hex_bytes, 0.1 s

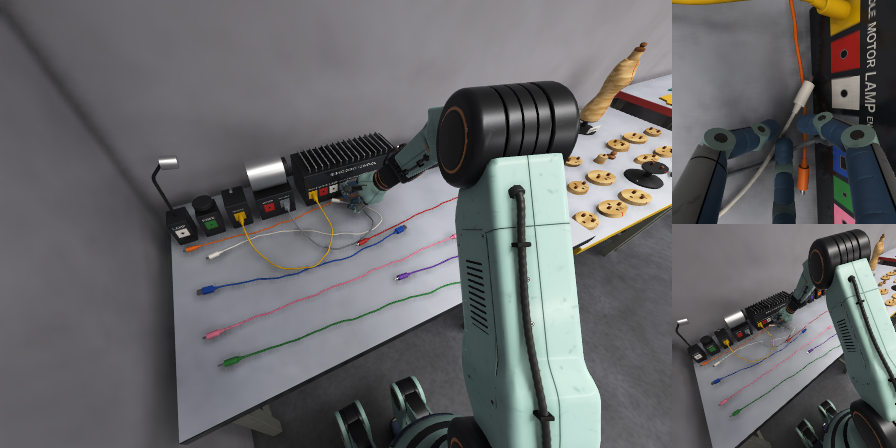R 49 572 607, -48 81 33, 16 -29 94, 15, tips 0 -14 147, 20 11 147, -9 5 145. Base. Camera 593, 0 75 67, 100 0 0

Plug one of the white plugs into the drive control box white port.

7F77F6809800800800E07800800800800800800800800800800800800
